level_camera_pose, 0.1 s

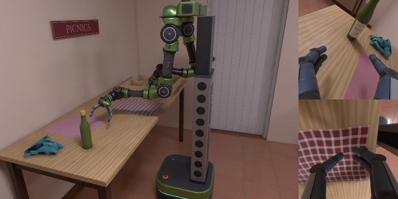R 18 627 1858, 0 100 0, 92 0 -39, 21, tips 0 -20 145, 12 18 146, -12 18 147. L -348 611 1373, -16 56 -81, -95 -30 -2, 105, tips 0 62 146, 12 -60 147, -12 -61 147. Base. Camera 726, -1 34 94, 100 3 0
R504657714500600500592500461021t500500500i500500500m500500500 L413653593484556419405470498105t500500500i500500500m500500500 B500500500

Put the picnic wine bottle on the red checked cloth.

R509657716500600500593500462021m500500501 L411653584483542411404473506105
